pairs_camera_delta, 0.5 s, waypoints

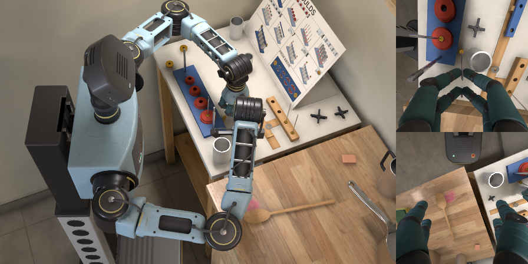R 124 62 1492, -1 53 85, -2 -85 53, 112, tips 19 -66 131, 19 66 131, -19 66 131, -19 -66 131. L 118 -75 1739, 0 53 85, 84 -46 29, 0, tips 18 8 132, 19 -8 132, -19 -8 130, -19 7 131. Base. Camera 1550, 0 -53 -85

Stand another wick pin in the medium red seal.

R: position x=+0 y=+0 z=+0 rotation rx=+0.0 ry=+0.1 rz=+0.0 | L: position x=-13 y=-24 z=+0 rotation rx=+0.1 ry=-0.5 rz=-0.6 grip=-1 thumb thumb_x=+0 thumb_y=-2 thumb_z=-1 index index_x=+0 index_y=+3 index_z=-1 middle middle_x=+0 middle_y=+1 middle_z=+0 ring ring_x=+0 ring_y=-1 ring_z=+0 | base forward=+0 left=+0 turn_left=+0.0
